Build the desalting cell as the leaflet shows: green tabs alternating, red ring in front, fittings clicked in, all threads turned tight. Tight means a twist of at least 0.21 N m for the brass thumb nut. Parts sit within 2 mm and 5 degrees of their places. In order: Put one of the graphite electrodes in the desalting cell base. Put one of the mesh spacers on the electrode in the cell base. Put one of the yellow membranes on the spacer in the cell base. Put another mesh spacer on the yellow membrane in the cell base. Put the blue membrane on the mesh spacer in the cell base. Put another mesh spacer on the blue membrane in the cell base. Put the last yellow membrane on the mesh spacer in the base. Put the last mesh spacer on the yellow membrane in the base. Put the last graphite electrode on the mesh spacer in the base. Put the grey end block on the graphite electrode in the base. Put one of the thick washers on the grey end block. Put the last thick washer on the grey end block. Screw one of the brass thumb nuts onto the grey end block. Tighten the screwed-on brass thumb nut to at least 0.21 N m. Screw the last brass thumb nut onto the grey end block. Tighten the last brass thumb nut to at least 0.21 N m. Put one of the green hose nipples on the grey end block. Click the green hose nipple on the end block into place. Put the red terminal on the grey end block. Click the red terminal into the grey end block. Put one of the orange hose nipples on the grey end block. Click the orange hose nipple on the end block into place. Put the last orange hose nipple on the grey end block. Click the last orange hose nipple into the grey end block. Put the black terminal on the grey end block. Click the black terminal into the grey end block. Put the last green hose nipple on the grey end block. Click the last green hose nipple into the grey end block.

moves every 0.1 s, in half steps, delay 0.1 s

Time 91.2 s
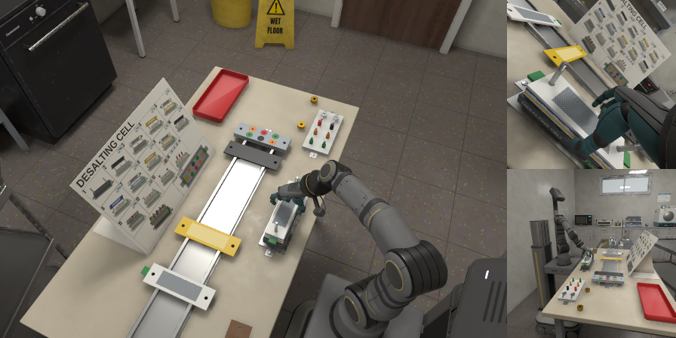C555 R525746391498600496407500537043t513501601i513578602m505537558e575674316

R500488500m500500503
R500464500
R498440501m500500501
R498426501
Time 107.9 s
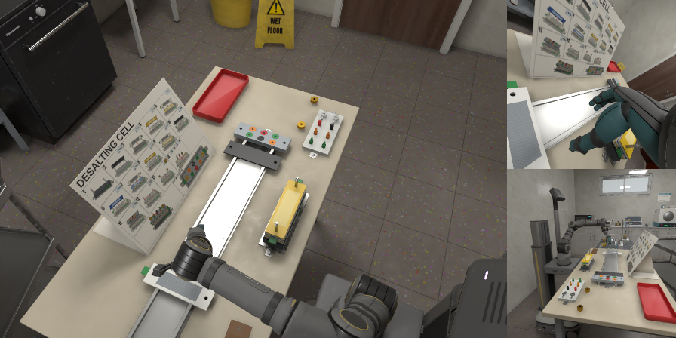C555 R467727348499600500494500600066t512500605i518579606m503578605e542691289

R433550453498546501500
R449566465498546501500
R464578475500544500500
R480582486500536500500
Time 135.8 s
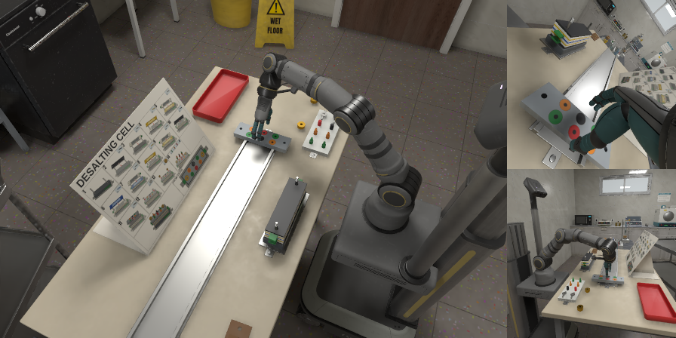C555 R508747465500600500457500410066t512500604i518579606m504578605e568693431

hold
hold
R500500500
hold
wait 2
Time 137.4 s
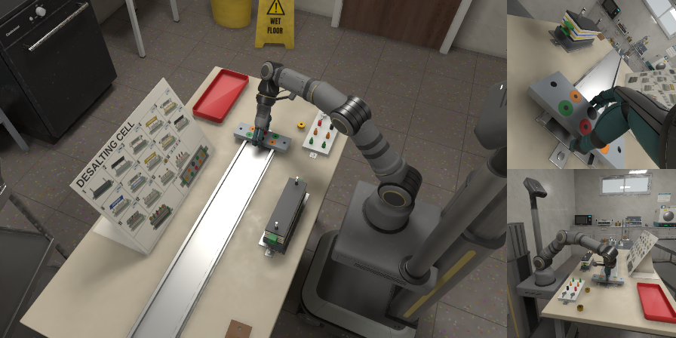C555 R508754465500600500460500408066t512500604i518579606m504578605e567696433

hold
Ri500495500
Rt501507500i500496499m500495499
Rt501510500i499494499m499493499
Rt501513500i499492499m499492498
Rt502516500i499491500m499491499
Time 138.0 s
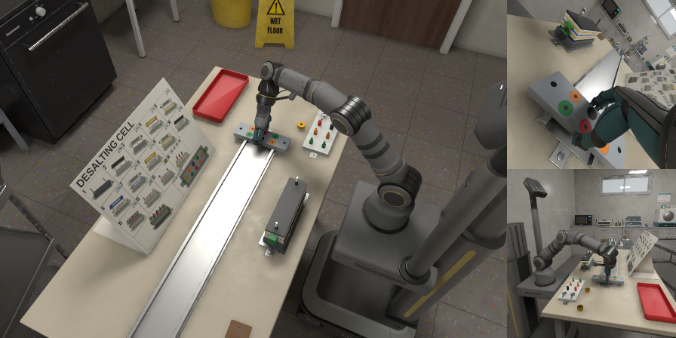C555 R508754465500600500461500408052t513507604i518571605m503571605e567696433

Rt502519499i500490500m500490498
Rt502520498m501490498
hold
hold
R502466499500504500500
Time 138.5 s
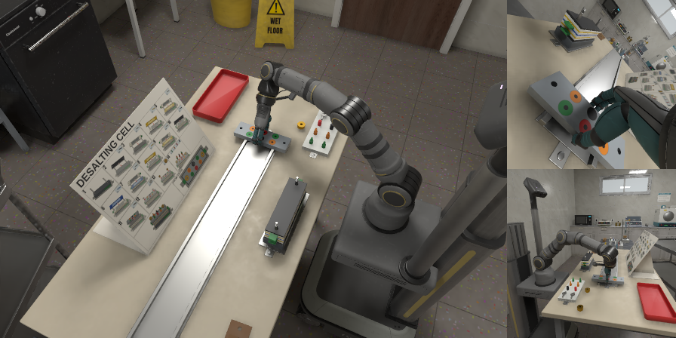C555 R508754465500600500461500408050t513507605i518571605m503570605e567696433

R502432499500510500500
R501404495498524501500
R503400489498536501500
R506408478498546501500
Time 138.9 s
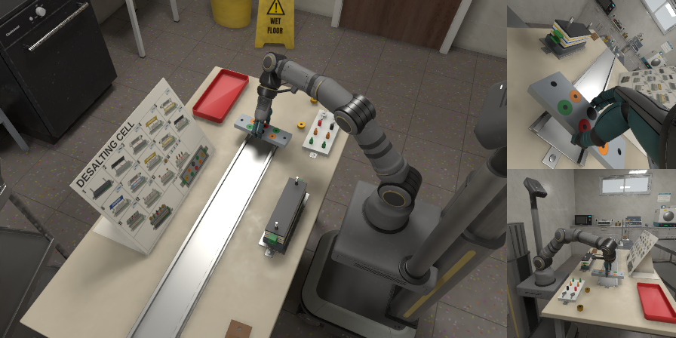C555 R508743465500600500453500412050t514507605i518571605m503570605e569693432

R509418467500548500500
R510432454500548500500
R513442444500548500500
R515456431500548500500
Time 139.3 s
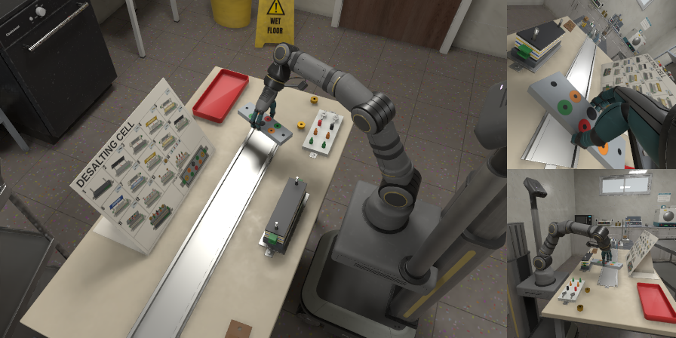C555 R509731460500600500432500426050t514507605i518571605m503570605e578684424

R517466423500548500500
R518476413498548501500
R521484405498548501500
R523490396500548500500
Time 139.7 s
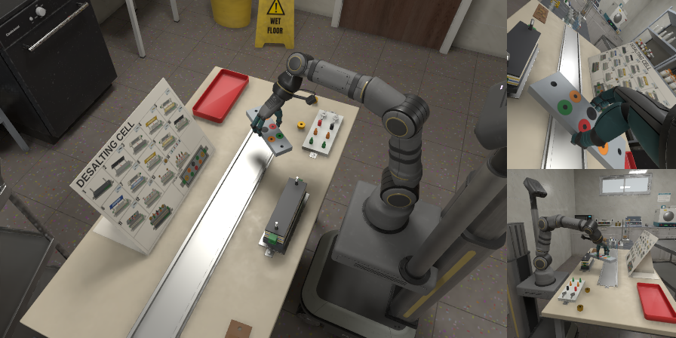C555 R512725447500600500414500449050t514507605i518571605m503570605e593676413

R522496392500548500500
R522496392500548500500
R522498392498548501500
R522496392498548501500
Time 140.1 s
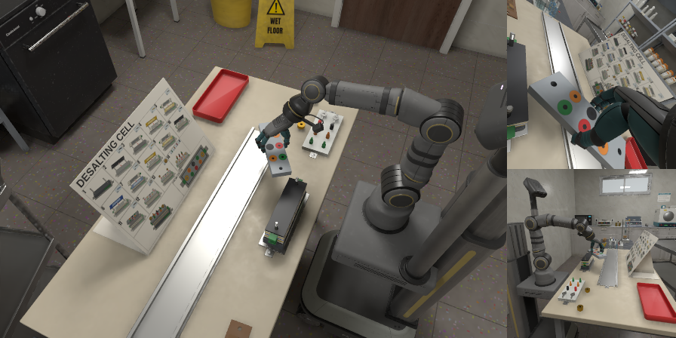C555 R516724429500600500403500476050t514507605i518571605m503570605e613674407

R522498392497550499500
R524498391499550498500
R522500392499550498500
R523502396500548500500
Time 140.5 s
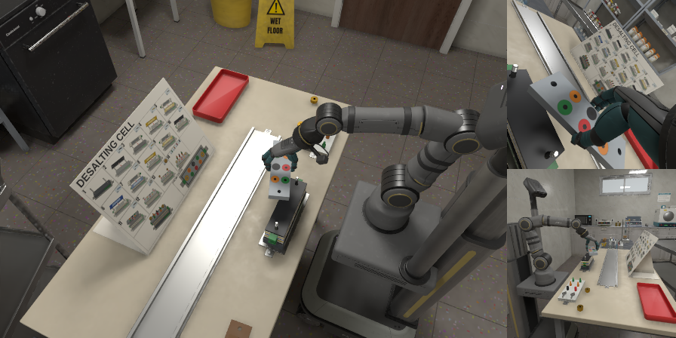C555 R521724407500600500400500509050t514507605i518571605m503570605e624676401

R521508405498546501500
R516518428498538501500
R509528455497530499500
R502522480
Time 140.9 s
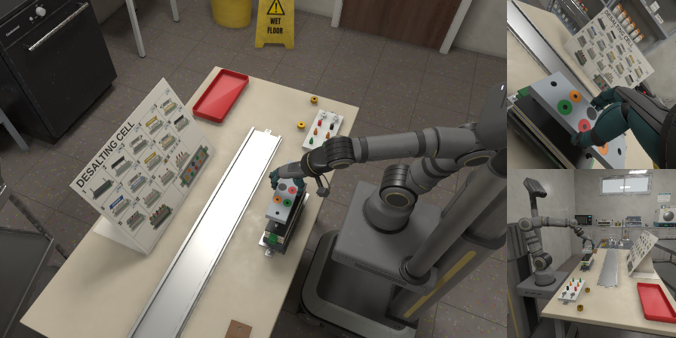C555 R524725393499600501405499532050t514507605i518571605m503570605e628679394

R500512493
R500502500500502500500
hold
hold
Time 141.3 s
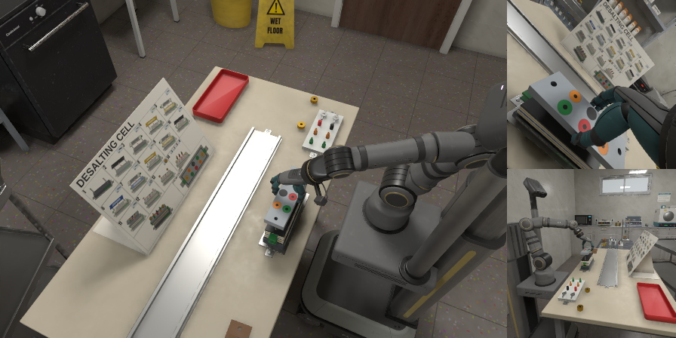C555 R524728390500600500408500539050t514507605i518571605m503570605e628679392

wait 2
R499502503496496500500
R499506505493492500500
R500510507
R500510504496496498500
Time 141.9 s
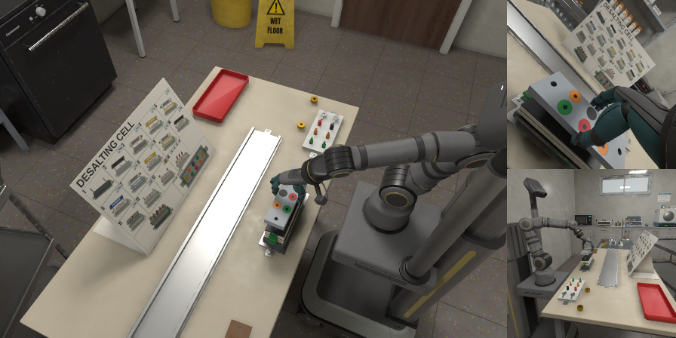C555 R524729390500600498407500538050t514507605i518571605m503570605e628679393

R499506503
hold
R498500501
hold
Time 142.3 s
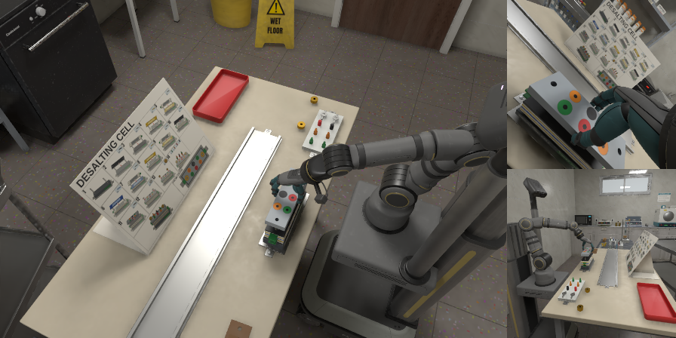C555 R524730390501600497407502536050t514507605i518571605m503570605e627679393

R500500500
R501500502
R502500503
R500500504
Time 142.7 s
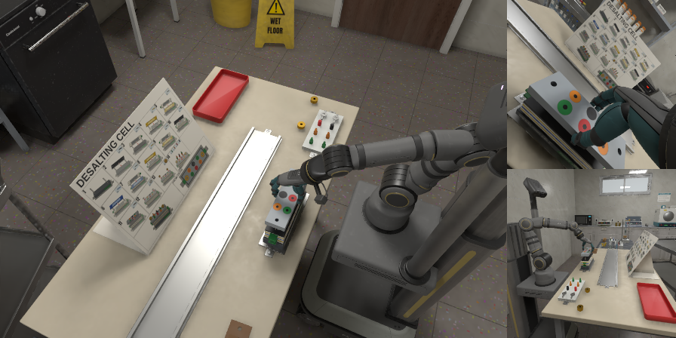C555 R524731390501600497407502536050t514507605i518571605m503570605e627679393

hold
hold
R498500501
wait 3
R499516503
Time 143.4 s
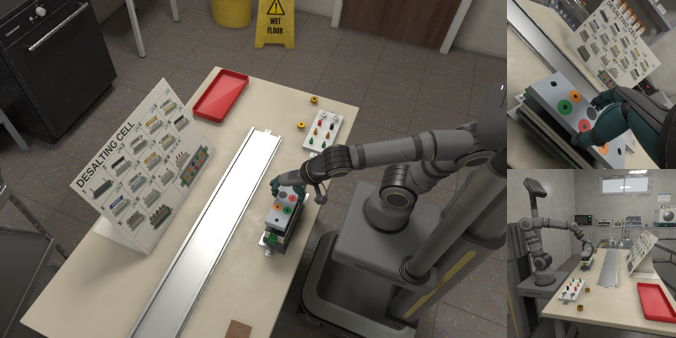C555 R524731390501600497407502536050t514507605i518571605m503570605e627679393

R499532503
R499538503
R501530502
R501518502
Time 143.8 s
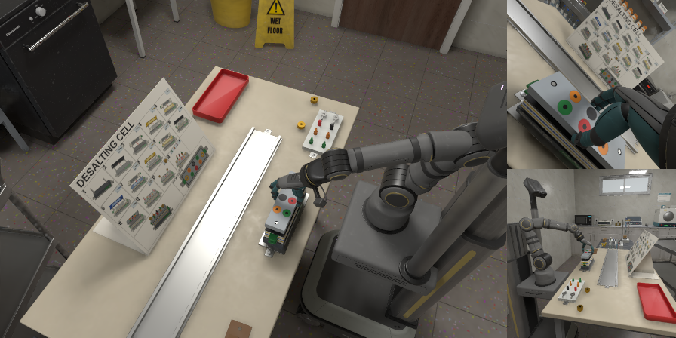C555 R524736390501600497407502536050t514507605i518571605m503570605e627678393

hold
hold
hold
R498498501t498503499i500499500m500499500
Rt498501500i500502501m500501501
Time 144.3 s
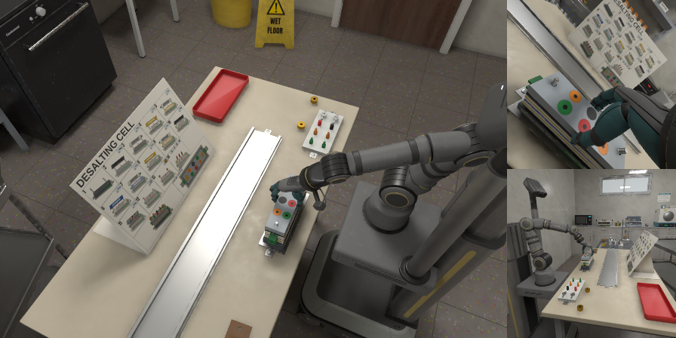C555 R525738390501600497407502536050t514507605i518571605m503570605e627678393

Rt499495500i501508501m501506501
Rt499488500i502514500m501512501
Rt500485499i502514499m502516500
Rt500488498i502510498m502513499
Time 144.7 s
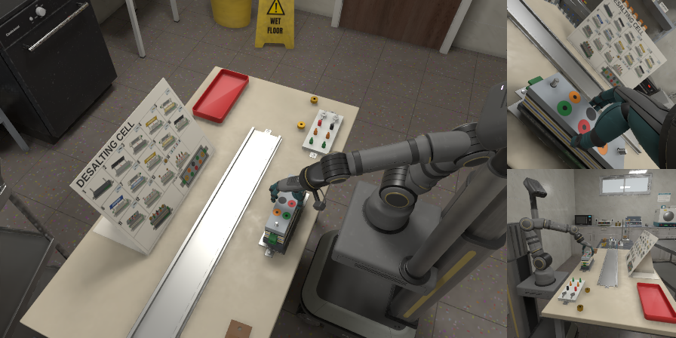C555 R524738390501600497407502536058t513504605i518576606m504574606e627678393

Rm501508499
hold
hold
hold
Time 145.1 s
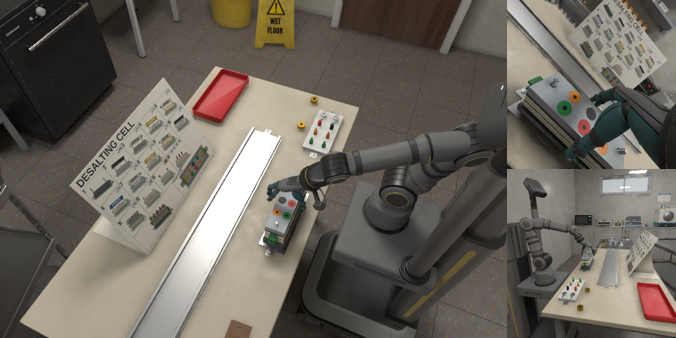C555 R524738390501600497407502536080t513490603i520589604m505590606e627678393

Re498496517
Re495492535
R499500503e492490549
Re490490550
Re489492548
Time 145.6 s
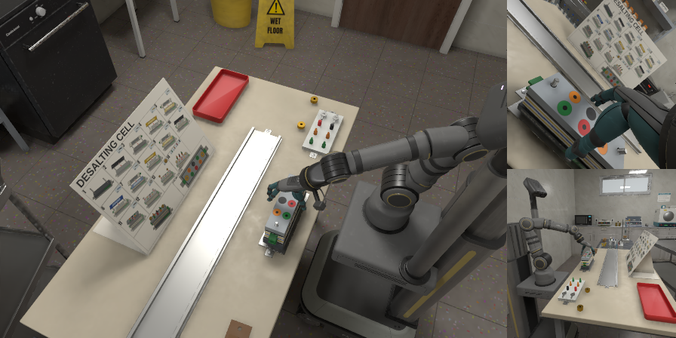C555 R525738390501600497407502536080t513490603i520589604m505590606e626677398

Re488494547
Re487496545
Re487498545
Re486498543
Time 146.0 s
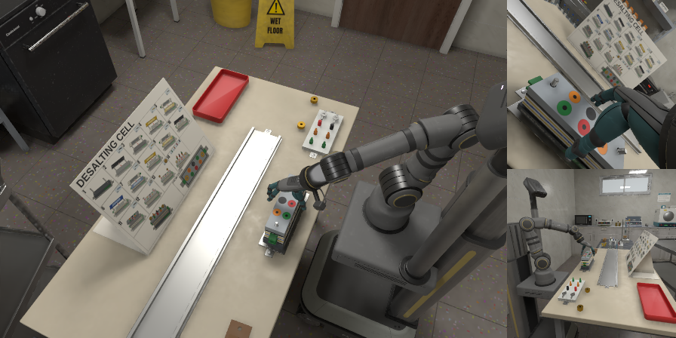C555 R525738390501600497407502536080t513490603i520589604m505590606e624676406

R499498503t500504501i500499500m500499499e486500543
R502480508t500511501i500494501m500493500e496502537
R507452517t500516501i500488501m500488500e511506531
R522446545t500514500i500486500m500488500
